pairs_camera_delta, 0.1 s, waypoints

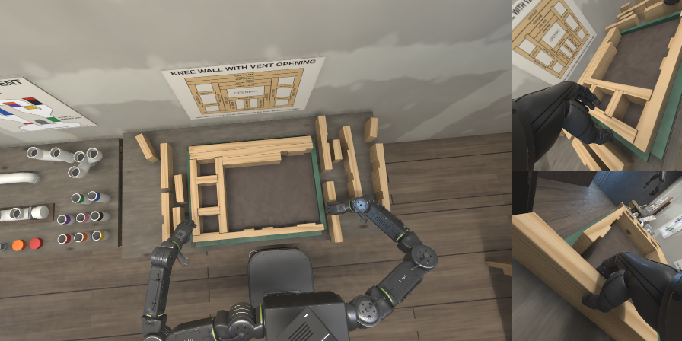R 387 206 1377, 1 20 98, -99 15 -2, 32, tips 14 16 104, 18 60 105, 3 60 105, -11 60 102, -23 59 92. L -279 267 1182, 1 20 98, -41 89 -18, 48, tips 13 -9 104, 18 -70 105, 3 -69 105, -10 -70 102, -23 -72 92. Base. Camera 1460, 0 -20 -98

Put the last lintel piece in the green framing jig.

R: position x=+0 y=-8 z=-38 rotation rx=+0.2 ry=+0.0 rz=+1.7 grip=-15 thumb thumb_x=+2 thumb_y=+38 thumb_z=-14 index index_x=-1 index_y=-20 index_z=-6 middle middle_x=+0 middle_y=-10 middle_z=-3 ring ring_x=+0 ring_y=-4 ring_z=-1 little little_x=+1 little_y=-2 little_z=-1 | L: position x=+0 y=+0 z=+0 rotation rx=+0.1 ry=-0.2 rz=-0.7 grip=+1 thumb thumb_x=+0 thumb_y=+0 thumb_z=+0 index index_x=-1 index_y=-1 index_z=+0 middle middle_x=+0 middle_y=-1 middle_z=+0 ring ring_x=+0 ring_y=-1 ring_z=+0 | base forward=+0 left=-1 turn_left=+0.0
